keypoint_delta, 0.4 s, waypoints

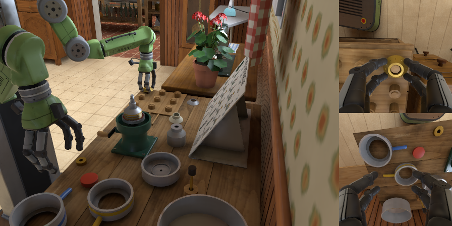R -253 401 515, 16 98 -6, 37 0 93, 72, tips 18 -44 147, 18 44 147, -18 44 147, -18 -44 147. L -106 547 1250, 0 100 0, 29 0 96, 33, tips 19 24 146, 18 -25 146, -18 -25 146, -18 26 146. Base. Camera 574, 0 48 88, 100 -1 0

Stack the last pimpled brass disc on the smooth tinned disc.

R500500500498500496502500504t500500500i500500500m500500500r500500500 L499455469496499486505499515t500498499i500505498m500505499r500493498 B500500500
